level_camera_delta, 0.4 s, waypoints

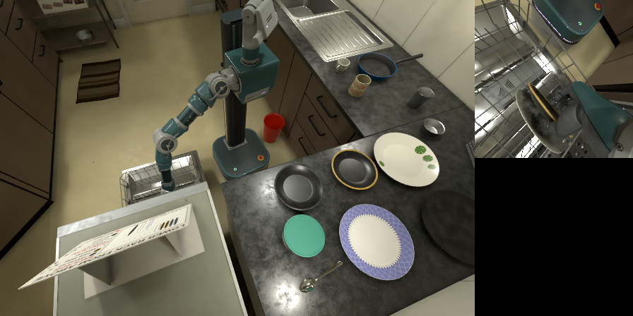R -362 1339 413, -39 88 -26, 73 47 49, 29, tips 15 23 124, 21 67 125, 4 68 125, -12 68 122, -27 70 109. Base. Camera 1729, 1 88 48, 100 -1 0

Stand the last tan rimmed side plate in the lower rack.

R520424508500502500499t500501500i500500500m500500500r500500500l500500500 B500500500
